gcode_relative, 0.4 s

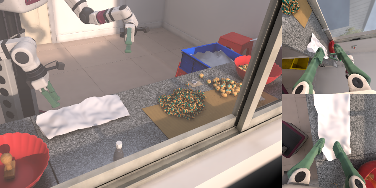R 391 -405 838, 34 15 -93, 43 -90 1, 26. L 576 -59 949, 22 -95 -21, 5 -20 98, 30. Camera 845 -1125 1433, -15 82 -56, 97 23 8

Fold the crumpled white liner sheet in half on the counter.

T1 G91 G1 X-31.5 Y-7.2 Z-3.8 A0.1 B-0.2 C14.7 S25.9
